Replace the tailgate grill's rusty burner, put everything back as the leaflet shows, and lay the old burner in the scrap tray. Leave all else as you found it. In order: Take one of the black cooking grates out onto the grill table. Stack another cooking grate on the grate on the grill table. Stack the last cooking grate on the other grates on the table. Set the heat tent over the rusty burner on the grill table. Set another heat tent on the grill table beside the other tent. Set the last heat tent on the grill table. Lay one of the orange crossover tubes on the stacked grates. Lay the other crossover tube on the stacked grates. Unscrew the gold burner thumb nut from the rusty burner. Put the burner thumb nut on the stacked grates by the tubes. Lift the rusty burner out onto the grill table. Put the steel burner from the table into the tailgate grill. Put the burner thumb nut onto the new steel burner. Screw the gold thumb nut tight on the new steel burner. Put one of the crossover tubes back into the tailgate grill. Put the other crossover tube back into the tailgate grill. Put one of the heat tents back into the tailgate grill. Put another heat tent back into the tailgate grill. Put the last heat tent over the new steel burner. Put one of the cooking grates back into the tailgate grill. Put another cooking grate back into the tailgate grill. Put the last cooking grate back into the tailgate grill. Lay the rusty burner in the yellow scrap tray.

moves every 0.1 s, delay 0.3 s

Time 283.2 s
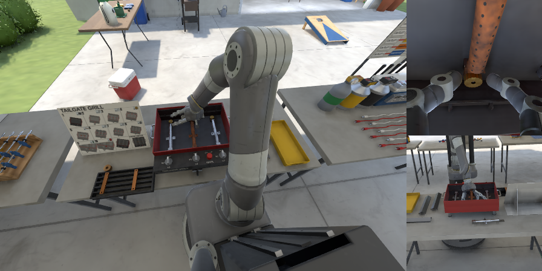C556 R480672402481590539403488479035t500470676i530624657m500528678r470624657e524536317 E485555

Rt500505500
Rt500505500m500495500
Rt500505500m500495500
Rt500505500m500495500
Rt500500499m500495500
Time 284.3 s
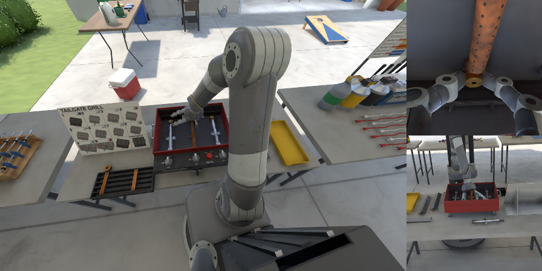C556 R480673402481590539403489480018t500478675i530621660m500519678r470621660e524536317 E485555

R501499500500486500500i500492505r500492505
R501499500500485500500i500492505r500492505
R500499500500484501500i500492505r500492505
R500499500500485501500i500492505r500492505
R500499500500485501500i500492504r500492504
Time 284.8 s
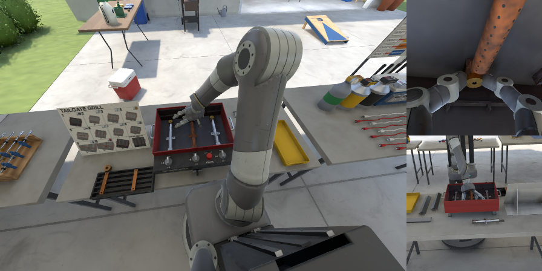C556 R480673402475590535408490462017t500479675i530609669m500519677r470609668e536538321 E485555

R500499500500485500500r500492504
R500499500500485500500
R500498500500486501500t500526488i500498501m500462479
R500498500500492501500t500509497i500501500m500486495r500501499
Rt500499500m500501500r500503498
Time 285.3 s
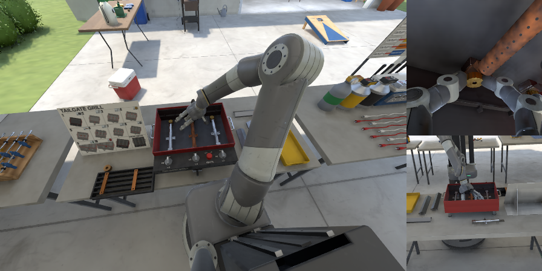C556 R480673402466590527423490437017t500479675i530598675m500519677r470598675e552545326 E485555

Rt500498500m500502500
Rt500498500m500503500
Rt500497500m500504500
Rt500493500i500513492m500507500r500513493
Rt500492500i500516490r500518490
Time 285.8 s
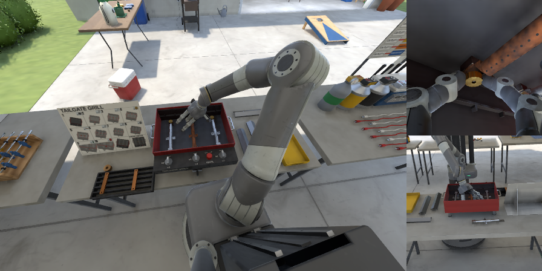C556 R480672402463590523430489430022t500476676i530599675m500521678r470599674e556547327 E485555

Rt500495500i500520487r500516490
Rt500499500i500515489r500513490
R500500499499501500500i500510492r500509493
R500500499499508500500r500507494
R500500499500515500500i500504496r500504497
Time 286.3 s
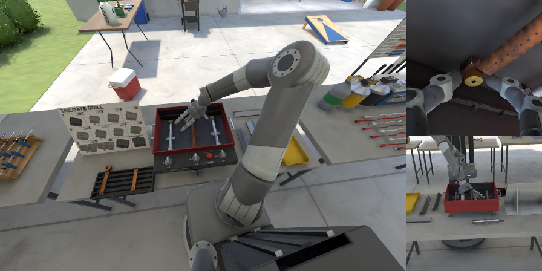C556 R480672402463590523429489430036t500468676i530617664m500528678r470616664e556547327 E485555

R499501498501518500500
R499500499500519500500i500504496
R499500499500518499500i500505496
R499499499500518499500
R498499499500519500500
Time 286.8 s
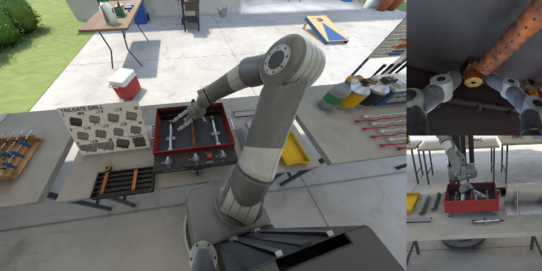C556 R480673402469590530416488448036t500469676i530621660m500528678r470625657e543540323 E485555

R499499500501517499500i500501499e467493489
R499499500501510499500
hold
hold
Rt500504500m500496500
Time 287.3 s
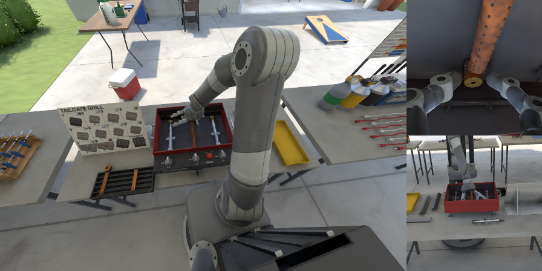C556 R480672402481590539403489478036t500469676i530625656m500528678r470625657e526536317 E485555

Rt500505500m500495500
Rt500505500
Rt500505500m500495500
Rt500505500m500495500
Rt500500499m500495500
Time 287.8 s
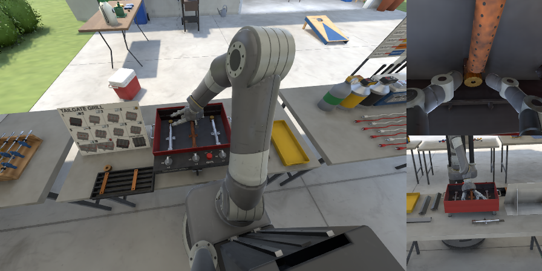C556 R480672402481590539403489479029t500473676i530625657m500525678r470625657e526536317 E485555

Rt500499500m500495500
Rt500513496i500497503m500482493r500498501
Rt500527489i500493506m500464481r500495504
Rt500537482i500493506m500452469r500492506
R500500500500499500500i500492506m500453470r500492506
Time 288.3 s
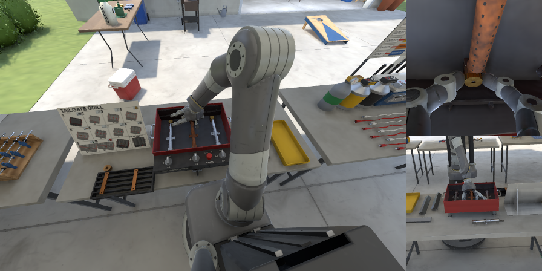C556 R480672402481590539403489479023t500474676i530625657m500520678r470625657e526536317 E485555

R501500499500494500500i500492506m500452470r500492506
R501500500500488500500i500492506r500492505
R501500500499485500500i500492505r500492505
R501499500499485501500i500492505r500492505
R501499500500485501500i500492505r500492505
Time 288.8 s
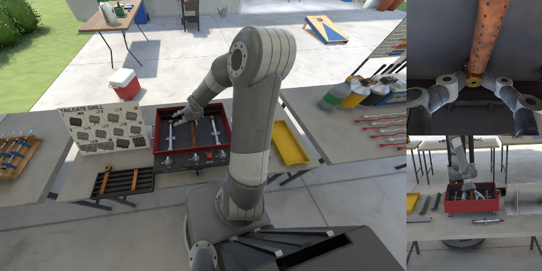C556 R480673402479590538404489473017t500478675i530614665m500518677r470614665e531537319 E485555

R501500501500485501500i500492505r500492505
R501500501500485500500i500492504r500492504
R501500500500485500500i500495502r500492504
R501500500500486501500i500497501r500494503
R501500500500487501500i500496502r500496502
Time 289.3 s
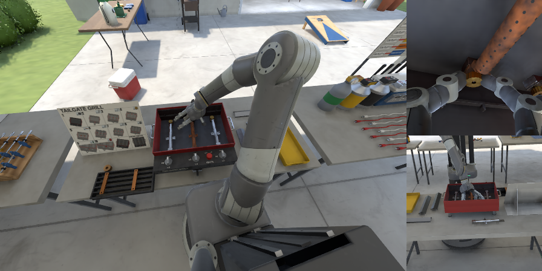C556 R480672402469590530416489447017t500478675i530602673m500518677r470602672e548543325 E485555

R501500500500491501500
hold
hold
Rt500526488m500462479
Rt500509497m500486495
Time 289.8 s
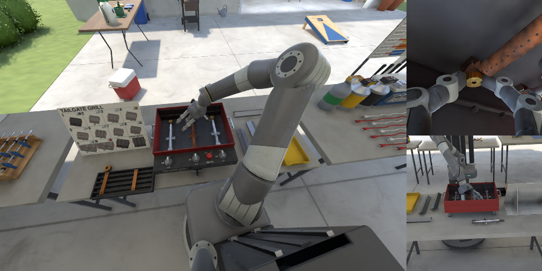C556 R480672402463590523430489429017t500478675i530595676m500518677r470595676e559549328 E485555

Rt500499500i500501500m500501500
Rt500498500m500502500
R500500500t500497500m500502500
Rt500496500m500503500
Rt500493500i500513492m500508500r500514493
Ri500516491m500509500r500520489
Rt500497500i500516490m500506500r500522486
Ri500516489m500502500r500516489
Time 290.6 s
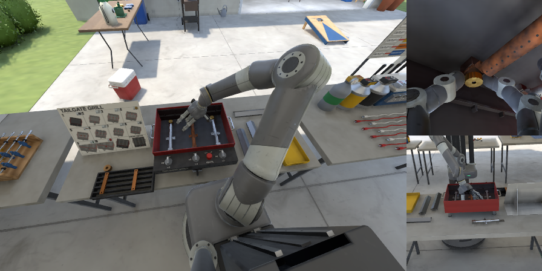C556 R481672402463590523430489430028t500473675i530598675m500524678r470597675e559549328 E485555

R500500500500502500500i500513490m500499500r500511491
R500499500500508500500i500510492r500507494
R499499499500515499500i500505495
R498500498500518499500i500503497r500505496
R498500499500519500500
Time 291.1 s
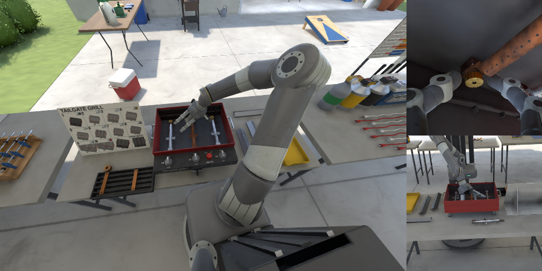C556 R481672402464590525426489434036t500469675i530622660m500529678r470621660e557548327 E485555

R499499499500519500500
R499499500500518500500r500501499
R499499499500518499500
R499499500500517499500
R499499500501510499500
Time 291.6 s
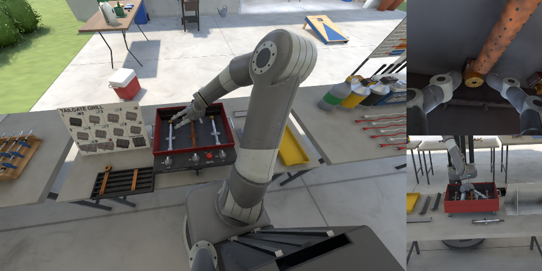C556 R480672402475590535408488464036t500469675i530624657m500528678r470625657e537538321 E485555

hold
R501500500500501500500
Rt500503500m500496500
Rt500504500
Rm500496500
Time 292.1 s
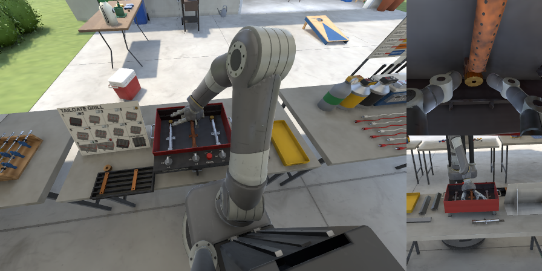C556 R480672402481590539403489480036t500469675i530624657m500528678r470625657e526536318 E485555

Rt500504500m500496500
Rt500504500m500496500
Rm500496500
Rt500501500m500496500
Rt500504499i500500501m500492498r500499501
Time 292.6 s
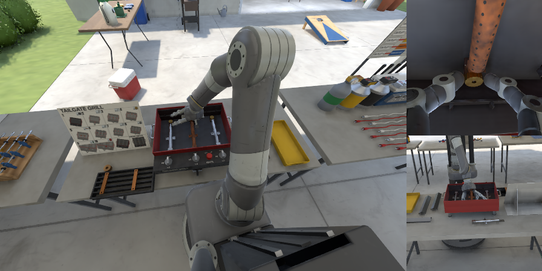C556 R480672402481590539403489480026t500474675i530624657m500523678r470625657e526536318 E485555

Rt500518493i500494505m500473488r500495504
Rt500530486i500493506m500457475r500493506
R500500500500499500500t500533483i500490508m500453470r500493506
R501499500500493500500t500533483i500494505m500452470r500492506
R501499499500487500500t500532484i500496503m500453471r500492506
R501499499500485500500i500498502r500492506e534508511
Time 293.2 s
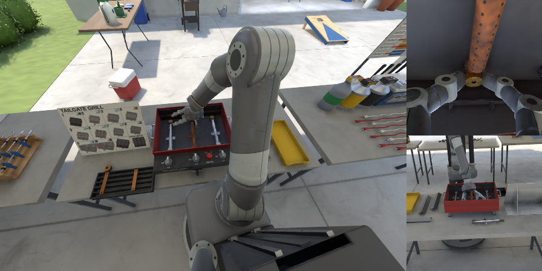C556 R480673402481590539403489480019t500477675i530616664m500519677r470620661e526536318 E485555

R501499500500485500500i500498502r500492505
R501499500500485501500r500492505
R501499500500485501500
R501499500500485501500i500497502r500493504
R501500500500485501500i500496503
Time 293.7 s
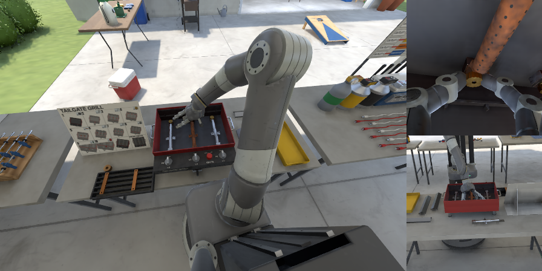C556 R480673402473590534410490457018t500478674i530609670m500519677r470608670e543540323 E485555

R501500500500486500500
R501499500499487500500t500525489i500499501m500463480
R501499500499492501500t500509497i500501499m500486495r500501499
R501500500500497501500t500499500i500502498m500501500r500502499
Rt500498500i500503498m500501500
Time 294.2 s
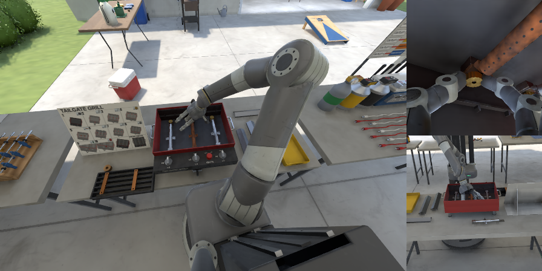C556 R480673402465590525426490433018t500478674i530605672m500518677r470600674e558549328 E485555

Rt500497500i500504498m500502500
Rt500496500i500504498m500503500
Rt500494500i500509494m500507500r500511493
Rt500495501i500514490m500507500r500514490
Rt500497501m500505501r500518487
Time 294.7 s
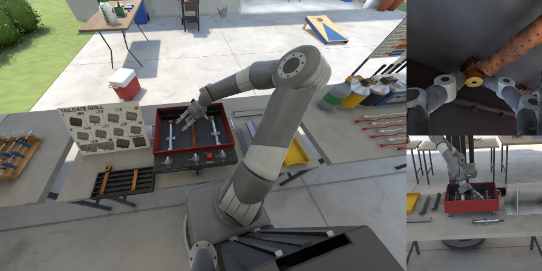C556 R480673402463590523430489430024t500475675i530605672m500522678r470602673e560550329 E485555

Ri500507494r500513490
R500500500500501500500i500505496r500509493
R500499500500508500500i500505496r500505496
R499500499500515500500
R498500498500518500500i500505496
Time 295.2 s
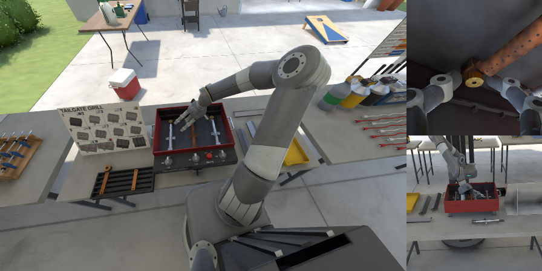C556 R480673402463590523429489430036t500470676i530616665m500529678r470621660e560550329 E485555

R499500499500519500500i500505496
R499499499500519499500
R499499499500518499500
R499499499500518499500
R499499499501517499500e466491488
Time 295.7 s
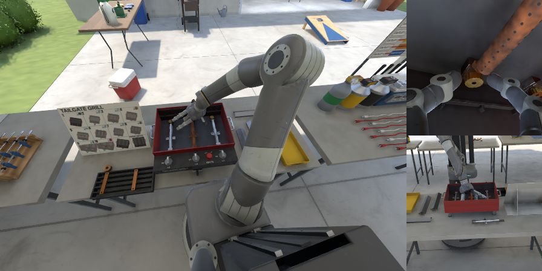C556 R480673402471590532412488454036t500469676i530623659m500529678r470625657e542540323 E485555

R498498499501511500500
hold
hold
Rt500504500m500495500
Rt500505500m500494500
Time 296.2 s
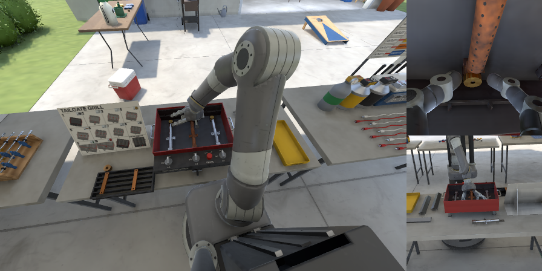C556 R480672402481590539403488480036t500469676i530625657m500529678r470625657e529536319 E485555

Rm500494500
Rt500505500m500494500
Rt500505500m500494500
R500500500t500499500m500494500
R500500500500499500500t500506498i500499501m500490496
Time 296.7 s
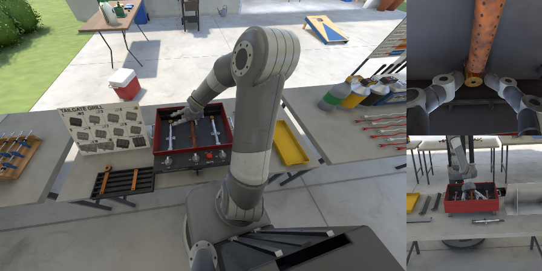C556 R480672402481590539403488480027t500474676i530625657m500523678r470625657e529536318 E485555

R501501500500493500500t500519492i500495504m500471486r500497503
R502501501500488500500t500532485i500493506m500456473r500493506
R502500501500486500500t500535482i500493506m500452469r500491507
R501500501500485500500t500534483i500492506r500492506
R501500501500485500500t500532484i500492506m500452469r500492506
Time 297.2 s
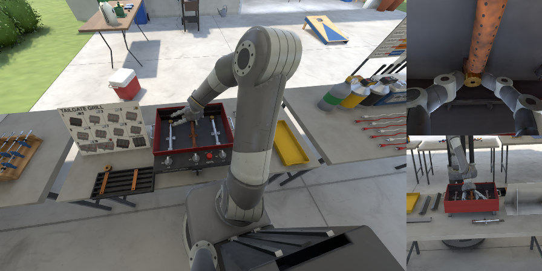C556 R480672402479590538405489473020t500476675i530622659m500519678r470623658e534538320 E485555

R501499501500485500500i500492506r500492505
R500499501500485501500i500492505m500451469r500492505
R500499501500485501500i500492505r500492505
R500499500500485500500r500492505
R500499500500487500500i500494504r500492505
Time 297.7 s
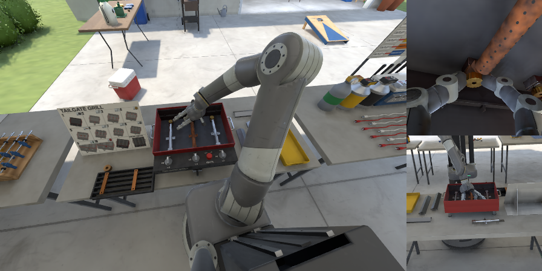C556 R481673402470590530416490447017t500478674i530611668m500519677r470610668e552545326 E485555

R500499500500492501500
hold
Ri500500499r500498501
hold
Rt500524489i500502499m500461479
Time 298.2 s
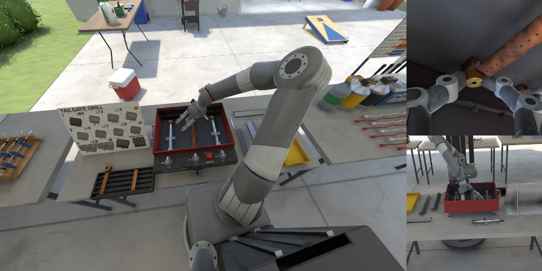C556 R480673402463590523430489430017t500478674i530602674m500518678r470600675e562551329 E485555

Rt500509497i500501500m500486495r500501500
Rt500499500i500499501m500501500
Rt500498500m500502500
R500500500t500497500m500503500
Rt500497500m500503500
Rt500493501i500511493m500508500r500510494
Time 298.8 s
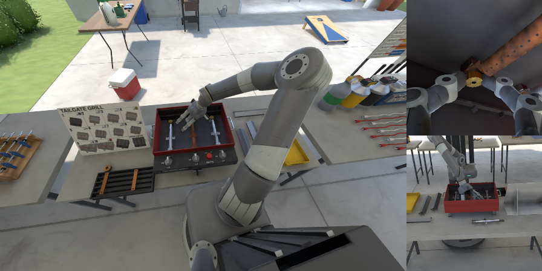C556 R480672402463590523430489430021t500476675i530602674m500520678r470600675e562551329 E485555

Rt500493501i500515490m500506500r500512493
Rt500497501i500518487r500518487
Ri500513490m500502500r500513490
R500500500500501500500i500509492
R500500499500508500500i500506495
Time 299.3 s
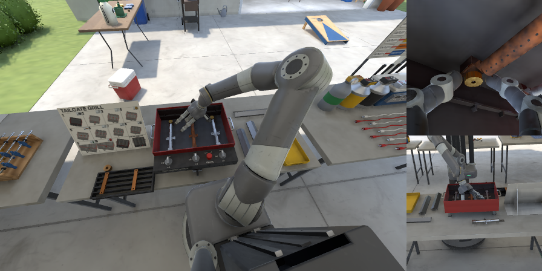C556 R480672402463590523430489430036t500469676i530614665m500528678r470612668e562551329 E485555

R499500499499515500500
R498500498500518499500
R499500499500519499500r500506495
R499499499500519500500
R499499499500518500500
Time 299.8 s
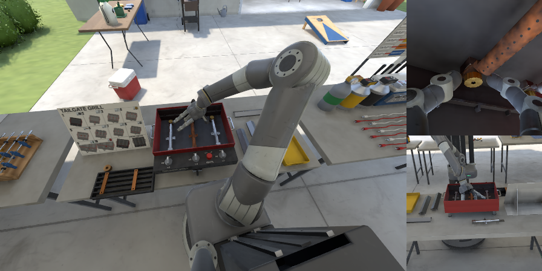C556 R480673402468590529418489445036t500470676i530625657m500529678r470616665e552545326 E485555

R499499499500518499500r500505496
R499499500500517499500r500505496
R500499500501511500500r500505496
Rr500504496
R501500500500500499500
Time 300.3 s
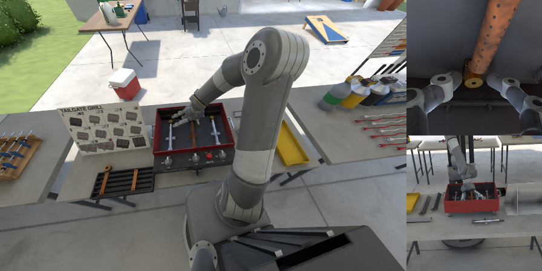C556 R480672402480590538404488476036t500470676i530625657m500529678r470621661e532537320 E485555

Rt500504500m500495500
Rt500505500
Rt500505500m500495500
Rt500505500m500495500
Rt500505500m500495500
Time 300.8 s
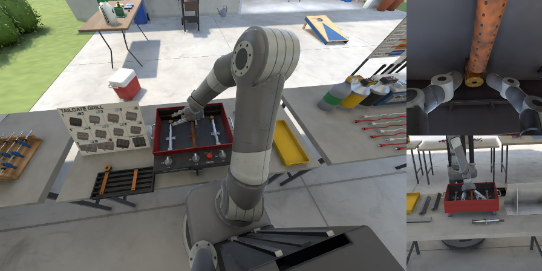C556 R480672402481590539403489479030t500472676i530625657m500526678r470621661e529536319 E485555

Rt500505500m500495500
Rt500500499m500498500
Rt500512495i500497503m500481492r500502498
Rt500525489i500493506m500462480r500499501
Rt500534482i500493506m500451468r500495504
R500499499500499500500i500492506m500452470r500493505
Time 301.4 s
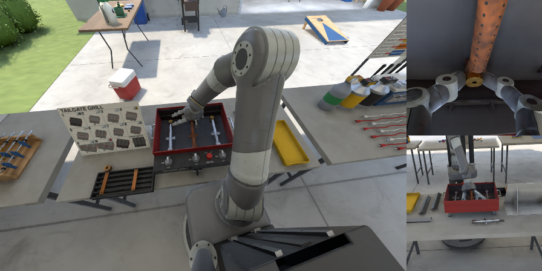C556 R480672402481590539403489479022t500476676i530625657m500521679r470620661e529536319 E485555

R500499500500494500500t500533483i500492506m500452469r500492506
R500499500500488500500i500492506r500492505
R501499500500485501500i500492505r500492505
R501499500500485501500i500492505
R501499500500485500500i500492505r500493504
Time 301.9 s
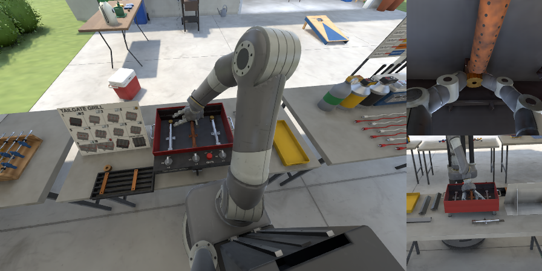C556 R480673402480590538404489473017t500479675i530614666m500519677r470612667e534538320 E485555

R501498500500485500500i500492505r500494503
R501498500500485501500
R501498500500485501500r500495502
R501497500500485501500r500495502
R501497500500486501500
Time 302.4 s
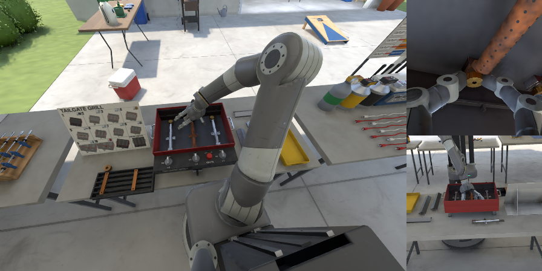C556 R481673402470590530416490447017t500479675i530602673m500519677r470601673e552544326 E485555

R501497500500492500500
Rr500498501
hold
hold
Rt500517493m500473488
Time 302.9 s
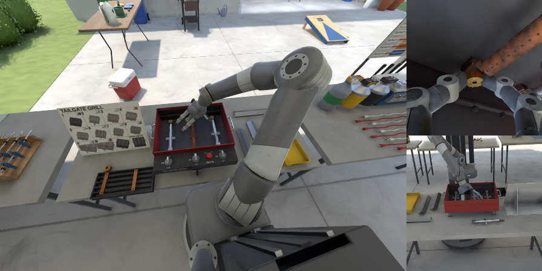C556 R480672402464590523430489430017t500479675i530600675m500519677r470596676e562551329 E485555

Rt500499500m500499500r500501500
Rt500498500m500501500
Rt500498500m500502500
Rt500497499m500503499
Rt500495500i500507496m500506500r500508496
Rt500494500i500514491r500516491
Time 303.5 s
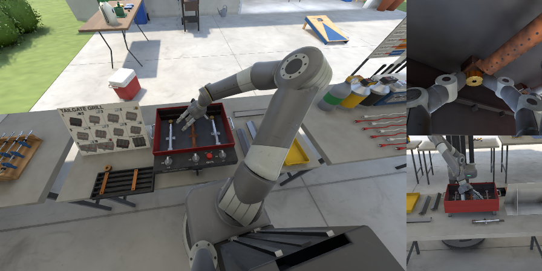C556 R480672402463590523430489430022t500476675i530600675m500522678r470596676e562551329 E485555

Rt500496501i500514491m500504500r500521487
Ri500513491r500519487
Ri500513490r500513490
R500501500500503500500i500510492r500508493
R500502499500510500500
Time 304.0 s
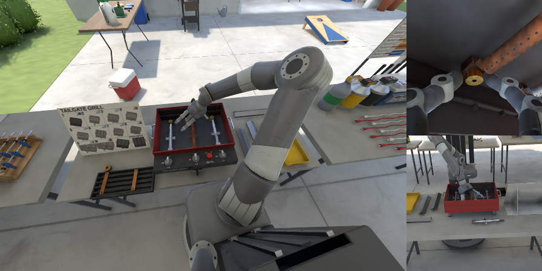C556 R481672402463590523429489430033t500471675i530614666m500527678r470616664e562551329 E485555

R499502498500515500500t500502500i500503497m500497500
R499501498500516500500t500505499i500499501m500492498r500502499
R499500496500515499500t500502499i500501499m500497499r500504496
R499499490501515497500t500499500i500503497m500502500r500504496
R498498488502512496500t500498501i500503497e460480481
